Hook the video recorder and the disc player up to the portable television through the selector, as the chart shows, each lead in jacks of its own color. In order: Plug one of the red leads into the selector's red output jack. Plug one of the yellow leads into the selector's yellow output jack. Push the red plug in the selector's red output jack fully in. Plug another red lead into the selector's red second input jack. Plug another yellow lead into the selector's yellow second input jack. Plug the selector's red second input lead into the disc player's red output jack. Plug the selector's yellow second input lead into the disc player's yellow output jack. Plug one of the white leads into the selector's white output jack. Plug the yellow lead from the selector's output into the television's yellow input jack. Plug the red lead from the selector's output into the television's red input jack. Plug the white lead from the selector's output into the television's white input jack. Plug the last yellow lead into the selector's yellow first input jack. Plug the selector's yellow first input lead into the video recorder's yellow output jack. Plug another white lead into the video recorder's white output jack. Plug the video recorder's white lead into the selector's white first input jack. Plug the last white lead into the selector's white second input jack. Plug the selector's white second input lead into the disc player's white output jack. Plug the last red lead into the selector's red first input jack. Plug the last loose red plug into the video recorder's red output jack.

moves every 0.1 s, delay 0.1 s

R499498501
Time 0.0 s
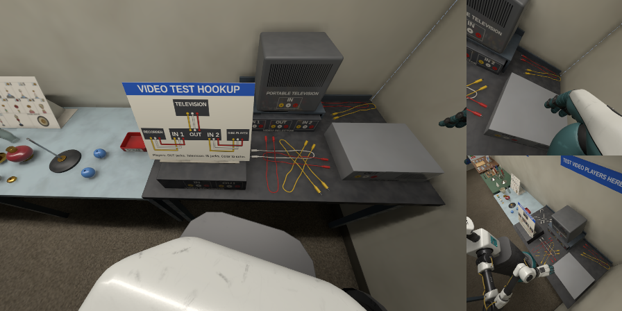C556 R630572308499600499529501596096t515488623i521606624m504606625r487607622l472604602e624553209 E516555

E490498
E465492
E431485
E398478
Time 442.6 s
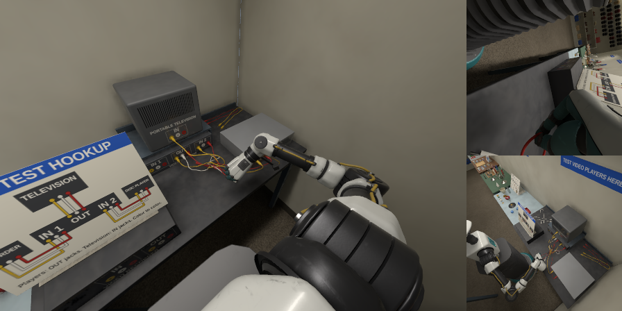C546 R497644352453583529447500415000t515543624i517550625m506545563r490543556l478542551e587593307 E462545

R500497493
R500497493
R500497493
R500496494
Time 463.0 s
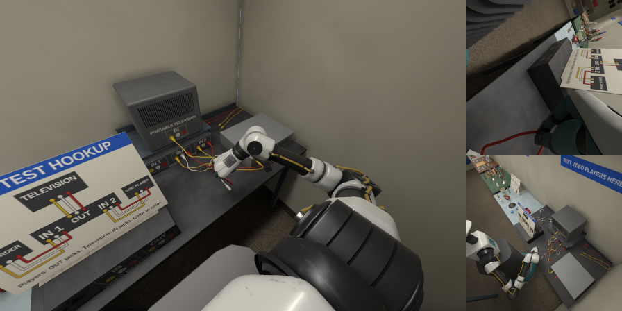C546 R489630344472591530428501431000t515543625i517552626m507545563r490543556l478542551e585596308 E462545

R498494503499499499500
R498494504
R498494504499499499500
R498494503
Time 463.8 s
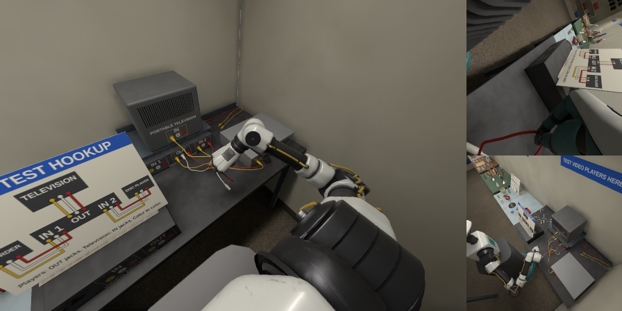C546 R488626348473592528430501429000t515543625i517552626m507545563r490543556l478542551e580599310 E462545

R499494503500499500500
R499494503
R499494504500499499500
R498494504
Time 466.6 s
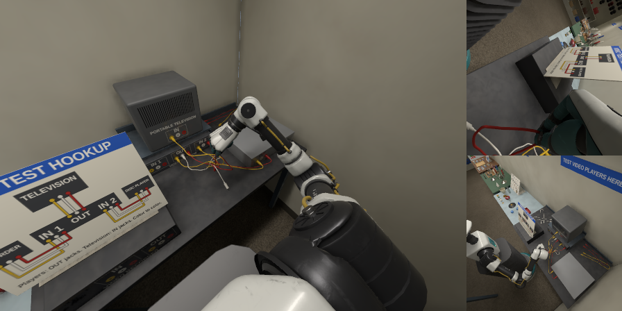C546 R486615361473593525432500427000t515543625i517552626m507545563r490543556l478542551e564602319 E462545

R499494504
R499494503
R499494503
R499495504
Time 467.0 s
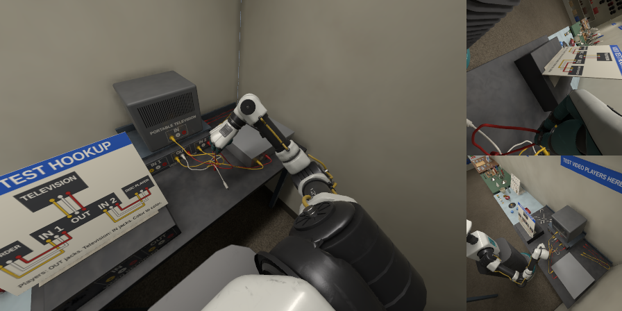C546 R486614363473593525432500427000t515543625i517552626m507545563r490543556l478542551e562602320 E462545

R499495504
R499496502
hold
hold
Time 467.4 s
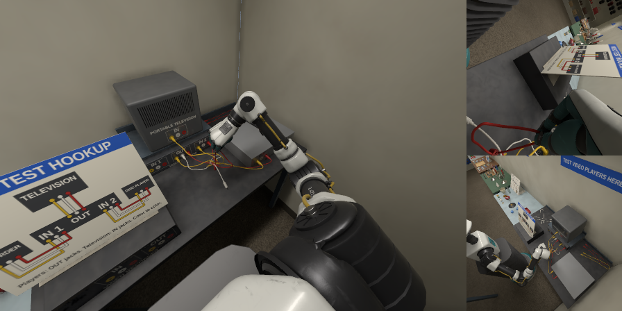C546 R486613365473593525432500427000t515543625i517552626m507545563r490543556l478542551e560602321 E462545

hold
R499498500
R498497502
R498497504
R498497505
R498498505
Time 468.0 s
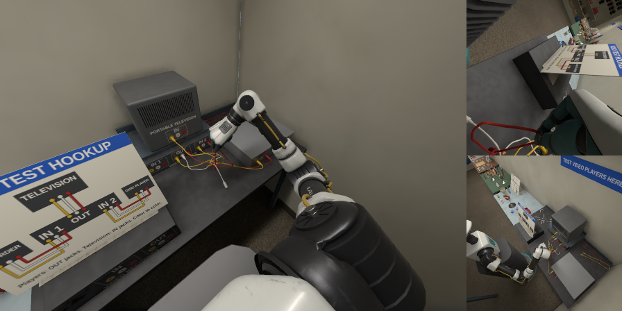C546 R485612366473593525432500427000t515543625i517552626m507545563r490543556l478542551e559602321 E462545

R498497505501501500500
R498497504
R499497504501500500500
R499498504
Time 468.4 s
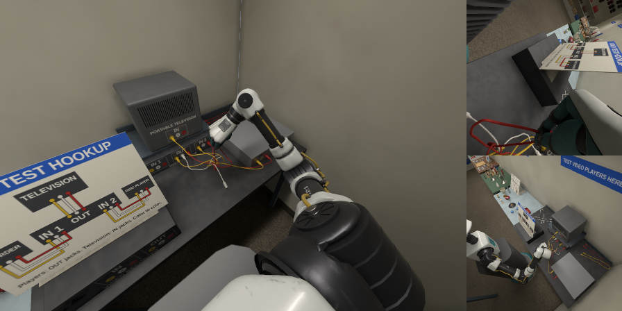C546 R484612368473593526431501427000t515543625i517552626m507545563r490543556l478542551e556602322 E462545

R498498505
R498497505
R498497505501500501500
R499497505
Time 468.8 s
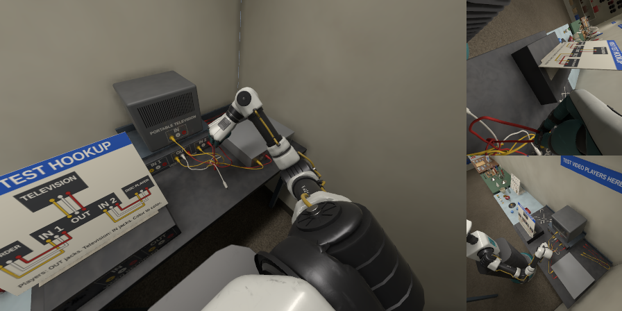C546 R484612371473593526432501427000t515543625i517552626m507545563r490543556l478542551e553603323 E462545

R498497504
R498497504
R498497504
R498497504
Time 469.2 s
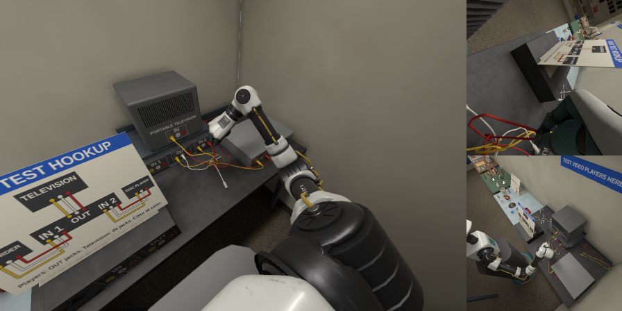C546 R483611373472592527432501427000t515543625i517552626m507545563r490543556l478542551e551602324 E462545

R498497504
R499498505501500500500
R499498505
R498497504
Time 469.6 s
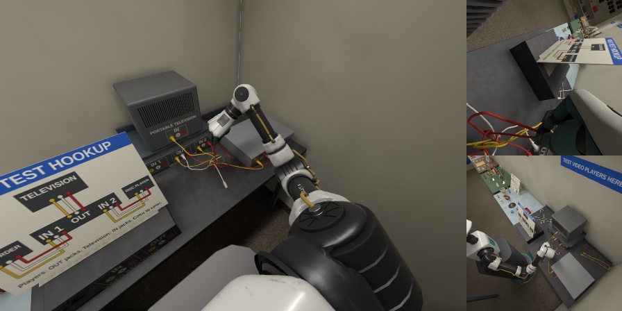C546 R483611375472592527432501427000t515543625i517552626m507545563r490543556l478542551e549602325 E462545

R497497504
R497496504
R498497504
R498497504
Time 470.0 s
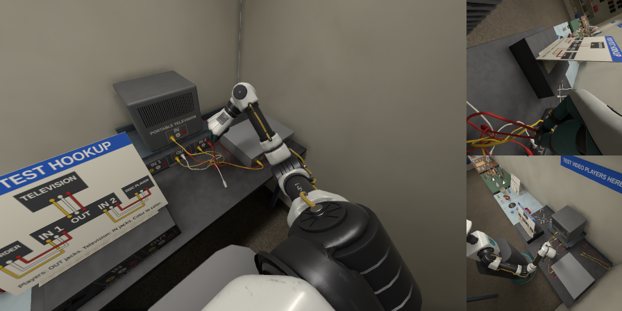C546 R482611378472592527432501427000t515543625i517552626m507545563r490543556l478542551e546602326 E462545

R498497505501500501500
R497497505
R497498504
R497497504
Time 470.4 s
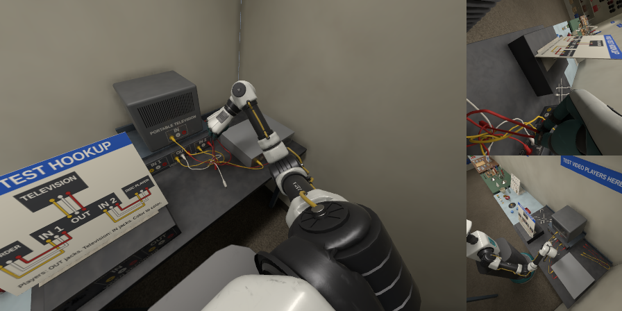C546 R481610380471592528432501427000t515543625i517552626m507545563r490543556l478542551e544601327 E462545

R498497504
R498497505
R497498504
R497497504
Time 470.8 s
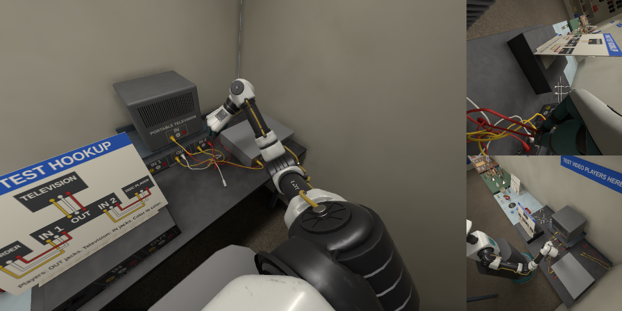C546 R480610383471592528432501427000t515543625i517552626m507545563r490543556l478542551e541600328 E462545

R497497504
R497498504
R497498504
R497497504
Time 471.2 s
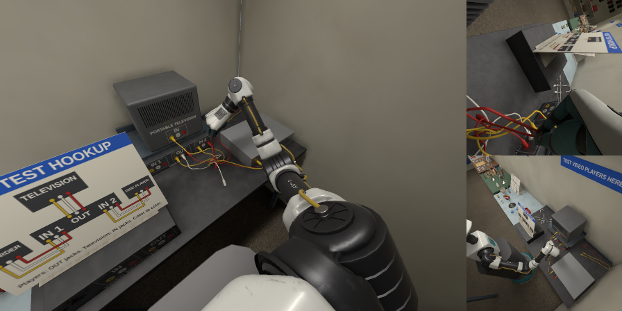C546 R479610385471592528432501427000t515543625i517552626m507545563r490543556l478542551e538599328 E462545

R497497504
R497497503
R497497504
R497497504
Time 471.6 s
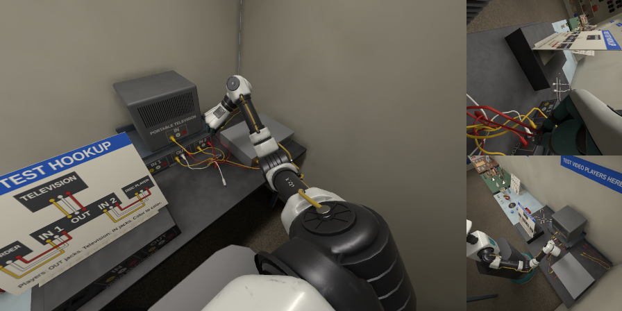C546 R478610387471592528432501427000t515543625i517552626m507545563r490543556l478542551e535598329 E462545

R497497503
R498497501
hold
hold
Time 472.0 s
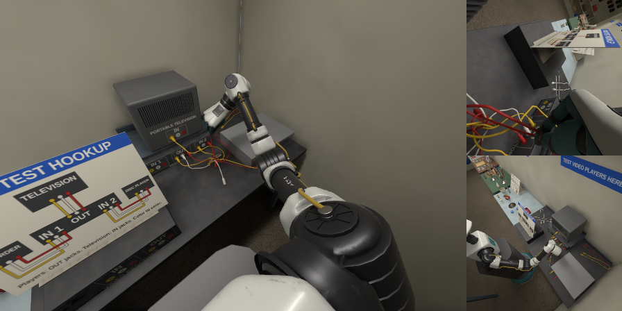C546 R477609389471592528432501427000t515543625i517552626m507545563r490543556l478542551e533597330 E462545

hold
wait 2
R500496499500501500500
R501494500501501501500
R501492500
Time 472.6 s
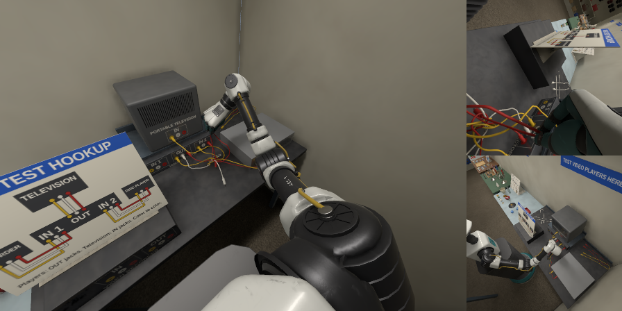C546 R477609389472592528432501427000t515543625i517552626m507545563r490543556l478542551e533597330 E462545

R501492500501501501500
R500491500501501501500
R500492500502501501500
R500492499502501502500
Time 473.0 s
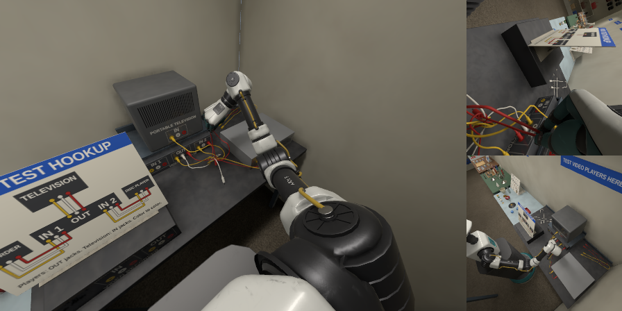C546 R478607390471591529430501428000t515543625i517552626m507545563r490543556l478542551e534596331 E462545

R501492499
R501492500501501501500
R501492500501501501500
R501493500501501501500
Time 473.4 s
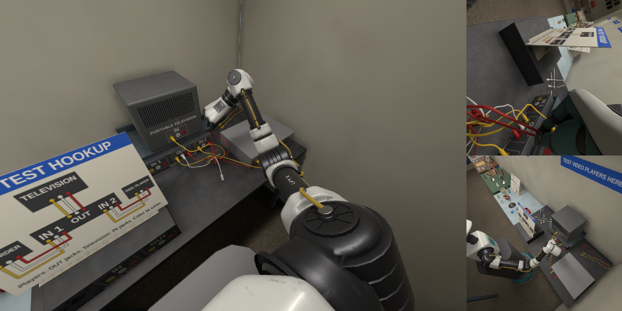C546 R478604390469590532430501429000t515543625i517552626m507545563r490543556l478542551e535596331 E462545

R501493499501501501500
R500492499502501501500
R500492500502501502500
R501491500
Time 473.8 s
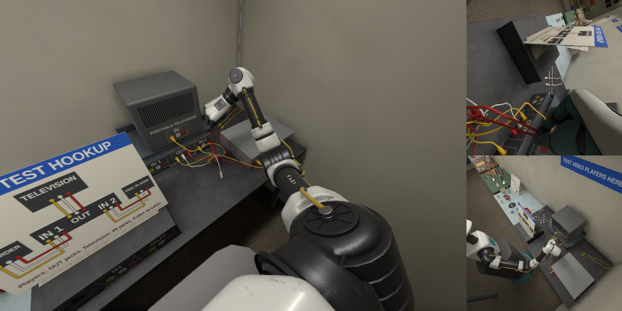C546 R478602391469589533429501430000t515543625i517552626m507545563r490543556l478542551e536595331 E462545

R501492500501501501500
R501491500501502501500
R501492500501502501500
R501492499501501501500
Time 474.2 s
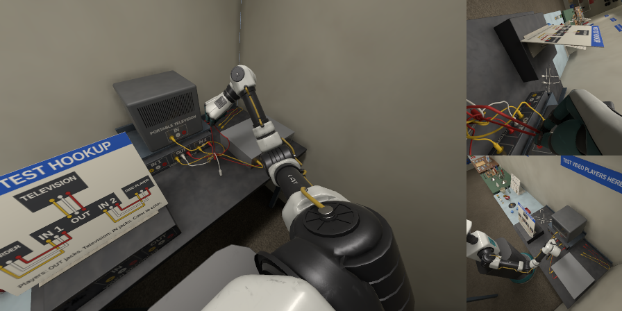C546 R478600391468588535427501431000t515543625i517552626m507545563r490543556l478542551e537595331 E462545

R501492499502501501500
R501491500502501502500
R501491500
R501492500501501501500
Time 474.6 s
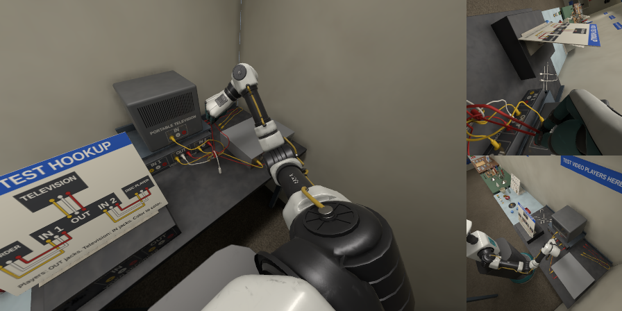C546 R479597392467586538426501433000t515543625i517552626m507545563r490543556l478542551e539594332 E462545

R500492500501501501500
R500492500502501501500
R500491499502501502500
R500491499
